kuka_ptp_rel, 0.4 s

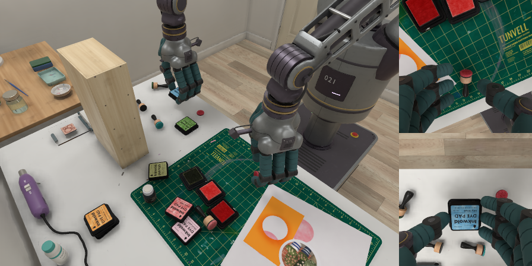R joints 22 46 16 80 -38 56 -80, 775 -384 83, 1 0 -100, 0 100 0, 63, tips 0 -48 232, 37 43 235, 0 44 235, -37 42 235. L joints -11 57 -6 72 -18 55 80, 822 91 77, -1 0 -100, -48 -88 1, 49, tips 0 40 232, 37 -38 234, 0 -37 234, -37 -38 234. Torso joints 18. Camera 1273 311 707, -46 -52 -72, -74 67 -1

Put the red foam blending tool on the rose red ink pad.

R: PTP_REL {A1 0.03, A2 0.00, A3 0.02, A4 -0.07, A5 0.03, A6 0.05, A7 -0.07}
R: GRIP(48.8)
L: PTP_REL {A1 -0.15, A2 0.18, A3 -0.08, A4 -0.18, A5 0.00, A6 0.21, A7 0.17}
L: GRIP(55.8)
L: SET_middle({middle_x 0.0, middle_y 0.0, middle_z -1.0})
